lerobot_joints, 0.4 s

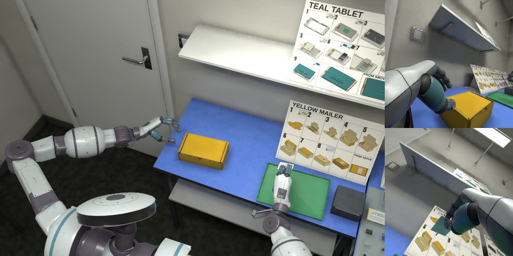R joints 131 98 -113 130 129 42 -52, 691 -461 976, 92 1 -40, 40 0 92, 0, tips 22 50 153, 29 66 154, 6 65 155. L joints 123 61 -102 112 70 9 53, 764 74 923, 13 -84 -52, -80 22 -56, 34, tips 21 -31 154, 30 -85 154, 6 -85 155. Torso joints 279. Base. Camera -277 -493 2487, 56 25 -79, 34 -94 -6
{"right_j1.pos": 131.3, "right_j2.pos": 98.2, "right_j3.pos": -113.2, "right_j4.pos": 129.8, "right_j5.pos": 129.3, "right_j6.pos": 41.9, "right_j7.pos": -51.6, "right_grip.pos": 0, "right_thumb_x.pos": 21.9, "right_thumb_y.pos": 50.5, "right_thumb_z.pos": 152.6, "right_index_x.pos": 29.4, "right_index_y.pos": 66.1, "right_index_z.pos": 153.9, "right_middle_x.pos": 6.2, "right_middle_y.pos": 65.3, "right_middle_z.pos": 154.7, "left_j1.pos": 122.8, "left_j2.pos": 60.9, "left_j3.pos": -101.7, "left_j4.pos": 111.8, "left_j5.pos": 70.1, "left_j6.pos": 8.6, "left_j7.pos": 53.0, "left_grip.pos": 28, "left_thumb_x.pos": 20.9, "left_thumb_y.pos": -30.6, "left_thumb_z.pos": 153.7, "left_index_x.pos": 30.0, "left_index_y.pos": -84.5, "left_index_z.pos": 154.1, "left_middle_x.pos": 5.7, "left_middle_y.pos": -85.0, "left_middle_z.pos": 154.5, "t1.pos": 279.4, "forward.pos": 0.0, "left.pos": 0.0, "turn_left.pos": 0.0}

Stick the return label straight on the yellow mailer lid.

{"right_j1.pos": 128.1, "right_j2.pos": 89.7, "right_j3.pos": -111.6, "right_j4.pos": 133.5, "right_j5.pos": 136.8, "right_j6.pos": 51.4, "right_j7.pos": -60.1, "right_grip.pos": 0, "right_thumb_x.pos": 21.8, "right_thumb_y.pos": 56.6, "right_thumb_z.pos": 151.6, "right_index_x.pos": 29.4, "right_index_y.pos": 63.1, "right_index_z.pos": 152.9, "right_middle_x.pos": 5.7, "right_middle_y.pos": 61.9, "right_middle_z.pos": 153.2, "left_j1.pos": 122.8, "left_j2.pos": 60.9, "left_j3.pos": -101.7, "left_j4.pos": 111.8, "left_j5.pos": 70.1, "left_j6.pos": 8.6, "left_j7.pos": 53.0, "left_grip.pos": 28, "left_thumb_x.pos": 21.1, "left_thumb_y.pos": -30.6, "left_thumb_z.pos": 153.7, "left_index_x.pos": 29.9, "left_index_y.pos": -84.6, "left_index_z.pos": 154.1, "left_middle_x.pos": 5.7, "left_middle_y.pos": -85.1, "left_middle_z.pos": 154.5, "t1.pos": 279.4, "forward.pos": 0.1, "left.pos": 0.1, "turn_left.pos": 0.0}
